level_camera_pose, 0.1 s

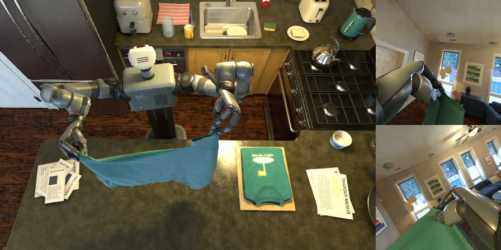R -369 739 259, 63 26 -73, -66 -32 -68, 0, tips 16 42 123, 24 49 125, 6 46 124, -14 43 56. L 80 655 323, -48 42 -77, -56 53 64, 0, tips 9 -41 122, 23 -41 121, 6 -60 125, -13 -50 119. Base. Camera 1459, -1 89 46, 100 1 0
R408685315563526427434468432000t500500500i500500500m500500500r500500500 L520664331452542423444553564000t500500500i500500500m500500500r500500500 B500500500

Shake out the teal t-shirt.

R408684315563526427434468432000t507539477i498479490m500482488 Lt513464480i499516490m500514494r500502499
